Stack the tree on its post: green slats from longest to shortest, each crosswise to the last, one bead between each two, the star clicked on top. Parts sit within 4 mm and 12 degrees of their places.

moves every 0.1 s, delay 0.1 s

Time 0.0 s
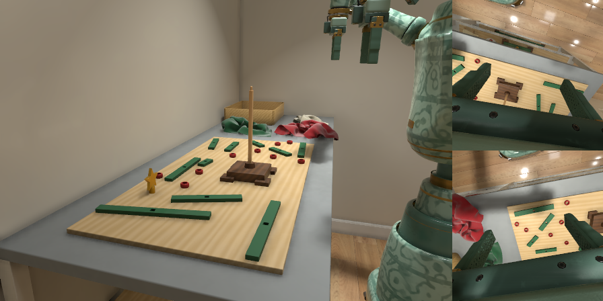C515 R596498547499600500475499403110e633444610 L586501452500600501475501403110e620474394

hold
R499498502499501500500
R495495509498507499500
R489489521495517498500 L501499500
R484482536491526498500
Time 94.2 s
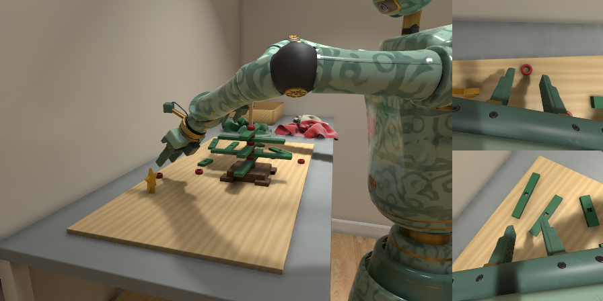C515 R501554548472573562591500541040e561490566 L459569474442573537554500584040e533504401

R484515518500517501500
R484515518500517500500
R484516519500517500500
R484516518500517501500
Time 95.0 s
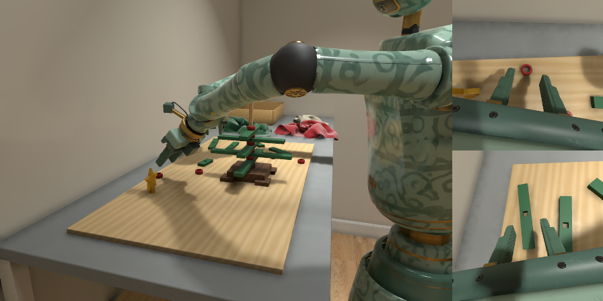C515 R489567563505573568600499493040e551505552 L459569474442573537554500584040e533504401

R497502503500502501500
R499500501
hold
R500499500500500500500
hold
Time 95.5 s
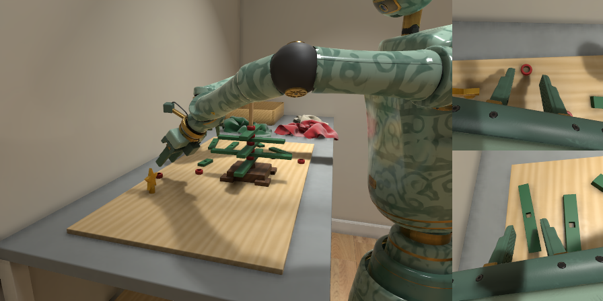C515 R487568564507573568599500490040e550508548 L459569474442573537554500584040e533504401

hold
R502505508
R503510517
R503513518
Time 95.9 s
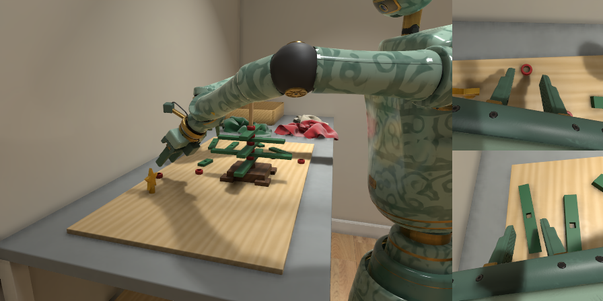C515 R488569565507573568599500489040e550509549 L459569474442573537554500584040e533504401

R503514515
R502513511
R502512508
R501510504
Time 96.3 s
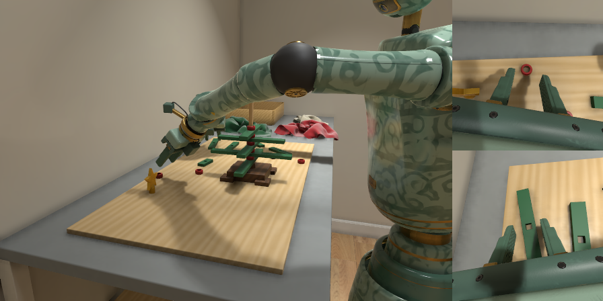C515 R489576573507573568599500489040e552514552 L459569474442573537554500584040e533504401

R500507502
R500504500
R501502500
hold
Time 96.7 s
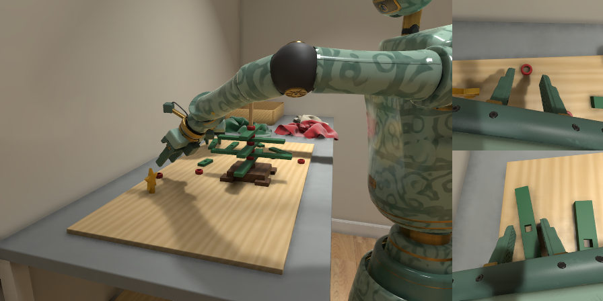C515 R489579574507573568599500489040e552515551 L459569474442573537554500584040e533504401

hold
hold
R501499500500500500460
hold
hold
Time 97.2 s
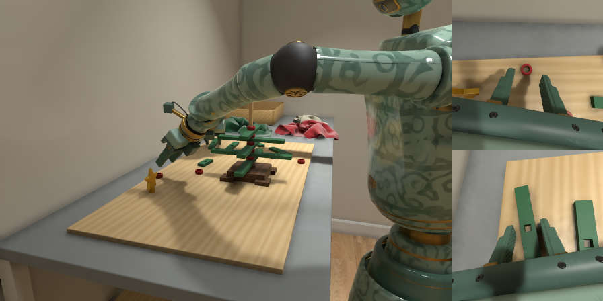C515 R489579574507573568599500489032e552515552 L459569474442573537554500584040e533504401

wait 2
R501499500
R502494498
R504487494
R507478486500497500500
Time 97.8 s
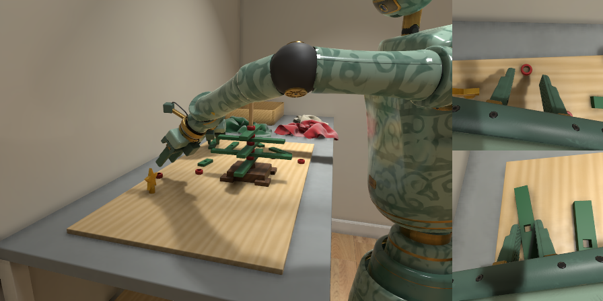C515 R489578573507573568599500490023e552513553 L459570474443573537554500584040e533504401

R510472478500492500500
R514468471500487500500
R517467466500484499500
R518468464500483499500
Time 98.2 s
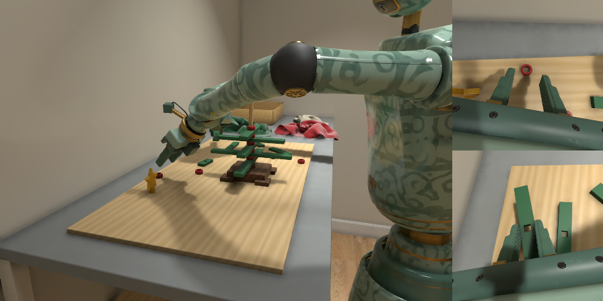C515 R493567564498573568600501502023e554503558 L459569474443573537554500584040e533504401

R518469462500483499500
R517469461499482499500
R517469461499482499500
R518469460500482499500
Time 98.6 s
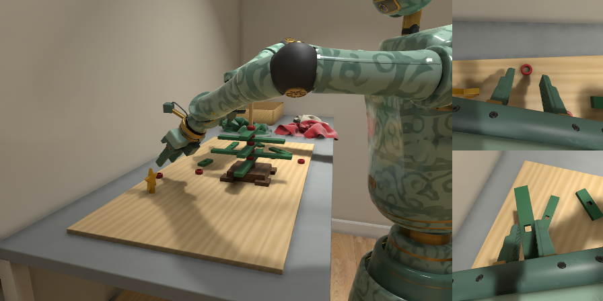C515 R500553547480573565596501529023e558490562 L459569474443573537554500584040e533504401

R518470460500482499500
R518470459500482499500
R518470459500482500500
R518471459500482500500
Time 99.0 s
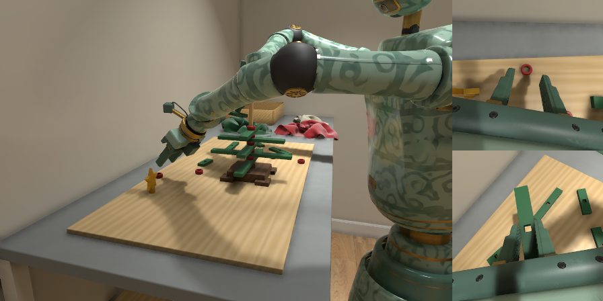C515 R508540530463573557584500554023e561480559 L459569474443573537554500584040e533504401

R517471459500482499500
R517471458499482499500
R518471458499481500500
R518471458500481500500
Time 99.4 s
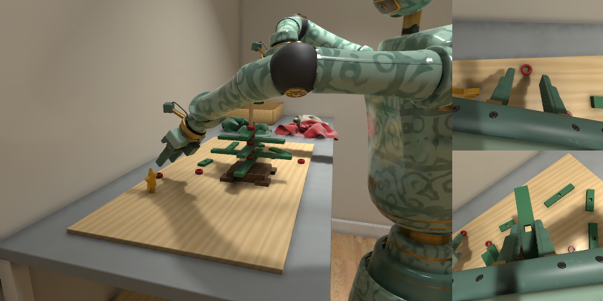C515 R516525509447573543563500578023e564469553 L459569474442573537554500584040e533504401

R518472458500482500500
R518475459500482500500
R516478462499484500500
R512485472499488499500
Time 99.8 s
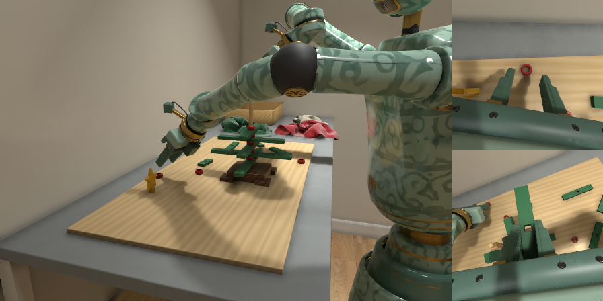C515 R523515493438573530542500591023e565464548 L459569474442573537554500584040e533504401

R508493482500492499500
R504498491
hold
hold
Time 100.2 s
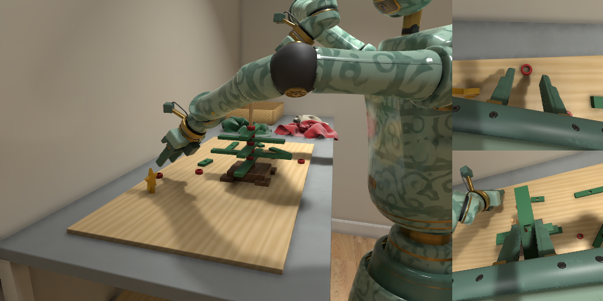C515 R527511485435573521531499595023e565462545 L459569474442573537554500584040e533504401

hold
R495500497 L494504503500499500500
R489500493 L488510507
R486501492 L487513508
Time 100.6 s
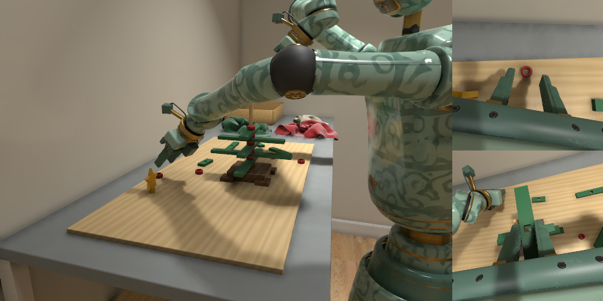C515 R525512483436573521531499595023e564463543 L456572476442573536554500584040e533507405

R485502491499499501500 L489513507
R489503493 L493512505
R493504496 L495511503
R497505498 L497509502
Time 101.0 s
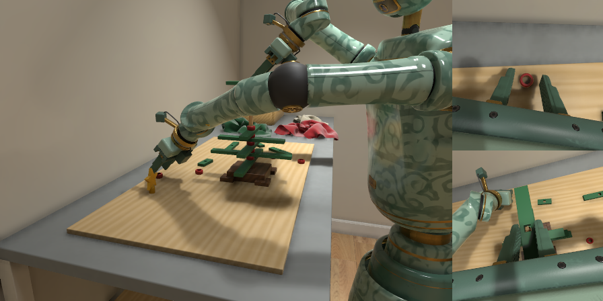C515 R519513481435573520530500595023e562465541 L453577478443573537554500584040e533512410

R500506499 L499507501
R501506500 L500504501
R501505500 L500502501
R501504500
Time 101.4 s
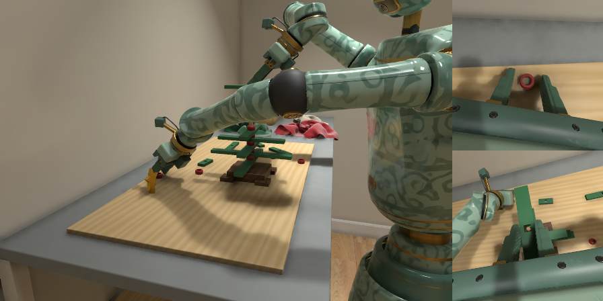C515 R519516480435573520530500595023e561466541 L452580479442573537554500584040e534515412

R501504500
R501504500
R501503500
hold
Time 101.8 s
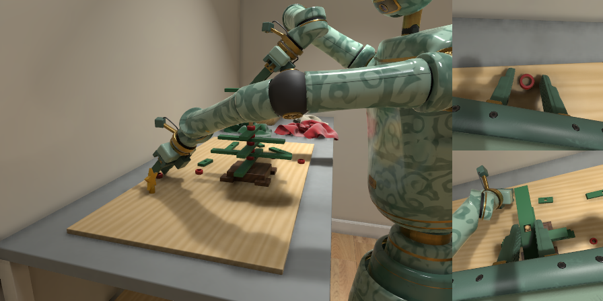C515 R519518480435573520530500595023e560467541 L452580479442573537554500584040e534515412

hold
hold
R501505500 L500500499500500500460
R501513500
R501524500
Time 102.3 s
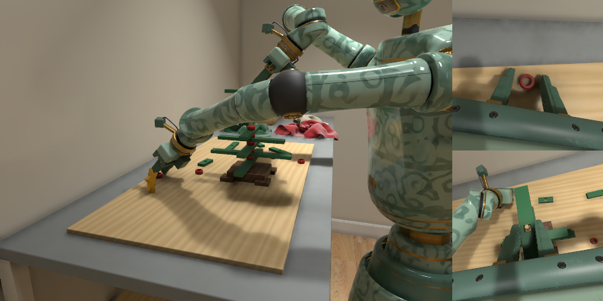C515 R519520480435573520530501595023e559469540 L452580479442573537554500584021e534516412

R501534500
R501537500
R501535500
R502527500 L501495500
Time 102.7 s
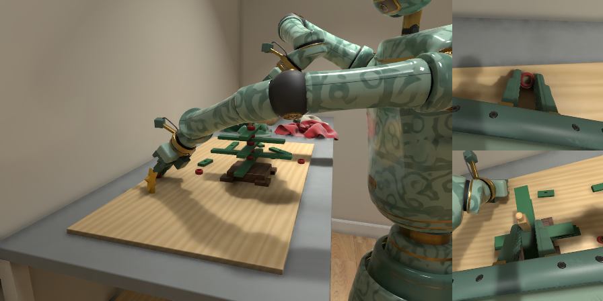C515 R519535480435573521530500595023e555477539 L452580479442573537554500584021e534516412

R502516500 L502489500
R501507500 L506481500
R501503500500500499517 L510474500
L513468500e499470488
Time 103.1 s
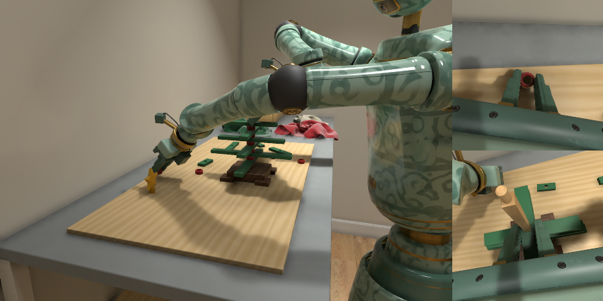C515 R519541480435573520530500595023e553480538 L453574479442573537554500584021e533509409

L516465500e501467487
R501499500 L517465500e503470486
R502498499 L518464500e504471487
R506494498 L519465500e505472488
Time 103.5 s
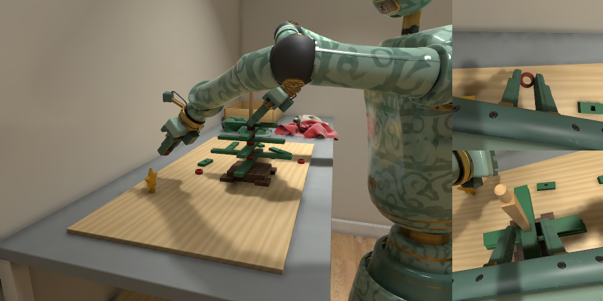C515 R519541480435573520530500595040e553480538 L459561479442573537554500584021e534498404

R510488497 L520465500e507472488
R516481495500498501500 L520465500e508473490
R520476494501495501500 L520465500500500499500
R516466495500490500500 L521465500
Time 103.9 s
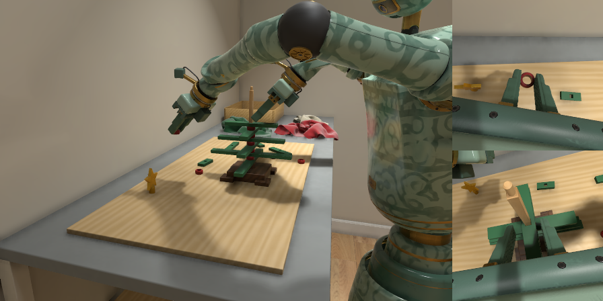C515 R523536479435573519529500596040e555476538 L467546478442573537554501584021e536486399

R509457496500487499500 L522466501
R504453500500486500500 L522467501
R501453506500485500500 L523468500
R500458518500485500500 L525468500
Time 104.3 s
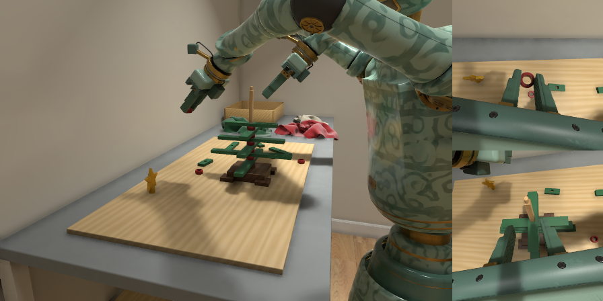C515 R528516478432573506508500600040e563467549 L478529478442573537554500584021e542473394

R501467530500486500500 L526470501
R501480540499486500500 L528472501
R500491545499485500500 L531474501e516478494
R499502547500485500500 L533477500e516479494
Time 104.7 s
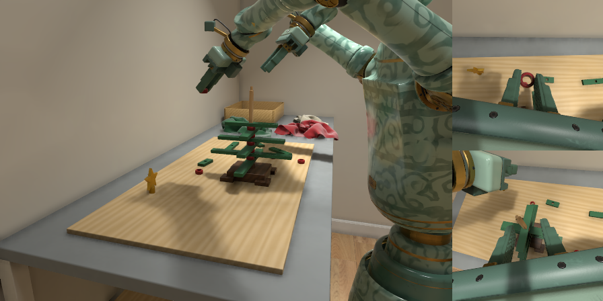C515 R528504492432573490485500599040e575473573 L490516478442573537554500584021e548464391

R498511546500485500500 L535481500e515482493
R496519542500486499500 L537488500e514485494
R494524540500486499500 L539494500500500499500e513487495
R492527539500485500500 L539498500e512488496
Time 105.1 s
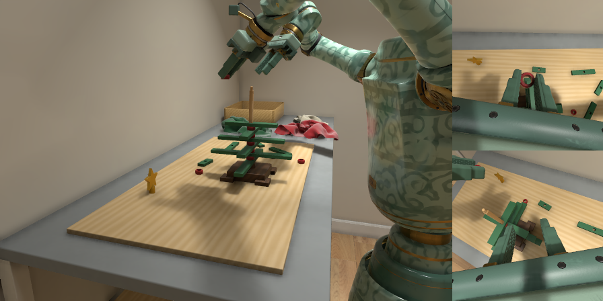C515 R527509510436573477466500594040e587486589 L503510478442573537554501584021e553458388

R492528537500485500500 L539500501e511489498
R492531536499485500500 L536503501e509491499
R491531535499486500500 L530506500e507493501
R490532535500486500500 L520507500
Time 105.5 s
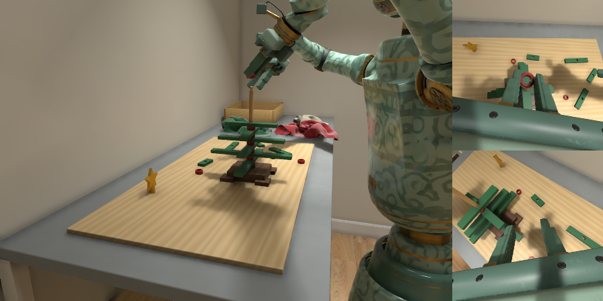C515 R523522527443573462445500583040e603500598 L520510477442573536554500584021e558454387

R490533534500485501500 L510506501
R490534534500485501500 L504504501
R490534534501485500500
R490534533501485500500
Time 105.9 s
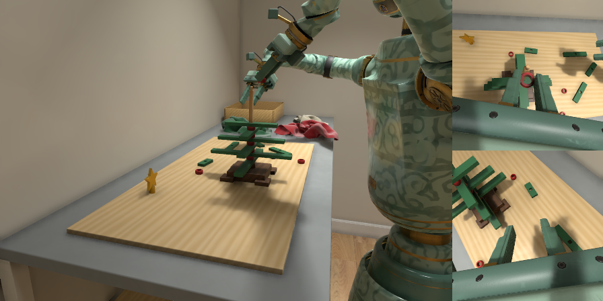C515 R518539545455573449425501567040e609507601 L526512478442573536554501584021e559453388

R490535532500485501500 L500500499
R490535532500485501500
R490536533501485500500
R490535531501486500500e472507491
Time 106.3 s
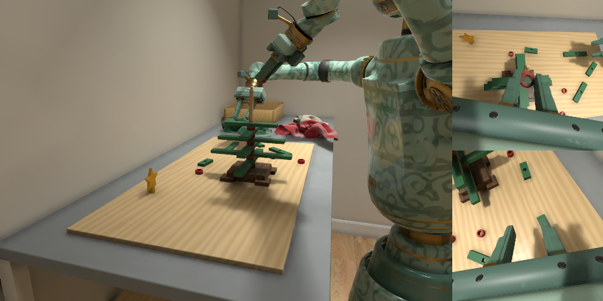C515 R514555560468573439412501547040e602512599 L526512477442573536554501584021e559453388

R491531528501487501500e472507490
R493523521501490501500e476507490
R496515513501493500500 L501499500501500500500
R498506507
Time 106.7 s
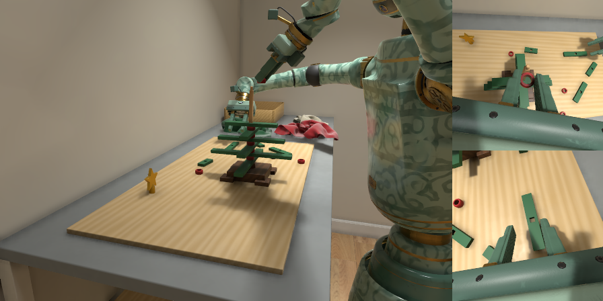C515 R510566570478573435405500533040e593514595 L526513477442573536554501584021e559453388

R500502502
hold
hold
R498504491 L496500502
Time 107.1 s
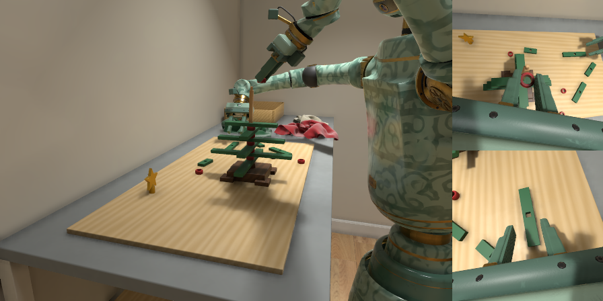C515 R510568571480573435405500530040e591515594 L526512478443573537554500584021e559453388

R495510483 L492501504
R494513482 L489502506
R496513485 L488502507
R498513489 L491503505
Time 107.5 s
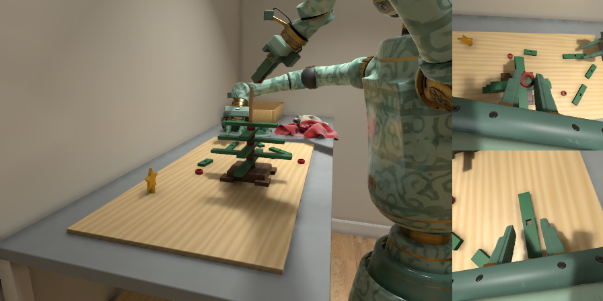C515 R508572566480573435405500530040e589516593 L522513479443573537554500584021e557454389

R498511493 L495504503
R499509495 L498505501
R500507498 L500507500
R501504499 L501506500
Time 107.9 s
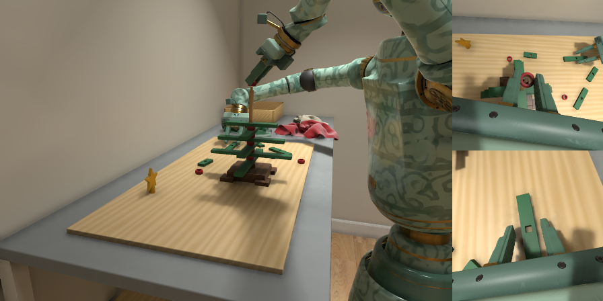C515 R507577562480573435405500530040e588519592 L519515481443573537554500584021e555455391

R500502500 L501505500
R500501500 L501505500
L500504500
L500504500
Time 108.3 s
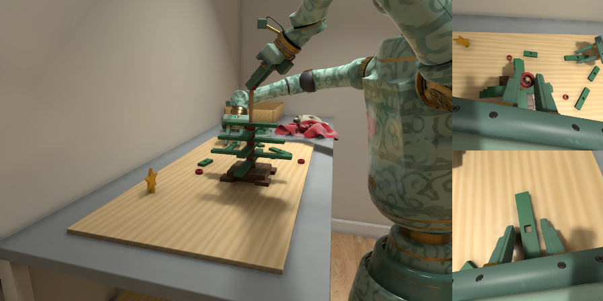C515 R507579562480573435405500530040e588520592 L520518481443573537554500584021e554456392

L501504499
hold
hold
hold
